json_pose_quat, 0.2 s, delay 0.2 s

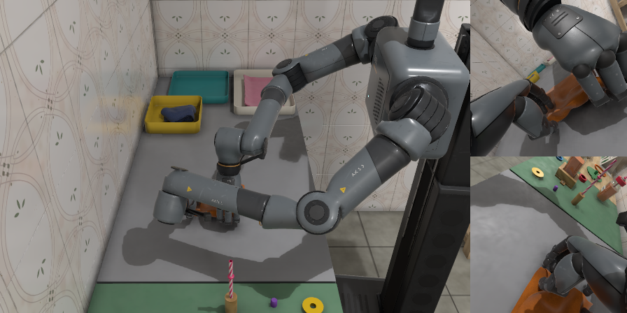R 484 127 849, 1 -34 -94, 0 94 -34, 24, tips 17 26 124, 25 67 125, 6 67 125, -14 67 121. L 605 125 849, 0 -34 -94, 0 94 -34, 24, tips 17 -26 124, 25 -67 125, 6 -67 125, -14 -67 121. Base. Camera 380 1099 1734, 8 -81 -58, -99 -10 0
{"right": {"position": [0.484, 0.127, 0.849], "rotation": [0.004, 0.001, 0.985, -0.174], "gripper": 0.024, "thumb": [0.017, 0.026, 0.124], "index": [0.025, 0.067, 0.125], "middle": [0.006, 0.067, 0.125], "ring": [-0.014, 0.067, 0.121]}, "left": {"position": [0.605, 0.125, 0.849], "rotation": [0.002, 0.001, 0.985, -0.172], "gripper": 0.024, "thumb": [0.017, -0.026, 0.124], "index": [0.025, -0.067, 0.125], "middle": [0.006, -0.067, 0.125], "ring": [-0.014, -0.067, 0.121]}, "base": [0.000, 0.000, 0.000]}

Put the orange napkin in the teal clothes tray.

{"right": {"position": [0.483, 0.127, 0.881], "rotation": [-0.001, 0.001, 0.992, -0.126]}, "left": {"position": [0.604, 0.126, 0.878], "rotation": [0.001, 0.001, 0.992, -0.127], "index": [0.025, -0.068, 0.125], "middle": [0.006, -0.068, 0.125], "ring": [-0.015, -0.067, 0.121]}}
